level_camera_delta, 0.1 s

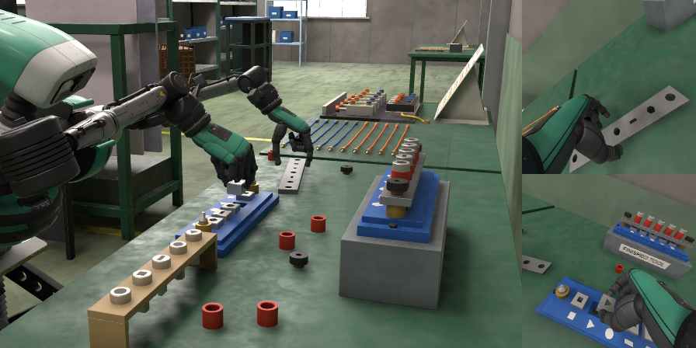R -46 332 1178, 9 94 32, 95 1 -31, 14, tips 15 27 124, 15 67 125, 7 45 62, -10 43 56, -22 42 51. L 80 368 1498, -1 100 0, -99 -1 13, 37, tips 15 -11 124, 15 -83 126, 6 -44 74, -10 -40 66, -22 -39 60. Base. Camera 410, 0 26 97, 100 0 0

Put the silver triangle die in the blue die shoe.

R500513515500500499486t501516495i503483495m500499501r500500500l501499501 L500499499500500500499t500500500i500500500m500500499r500500500l500500500 B500500500
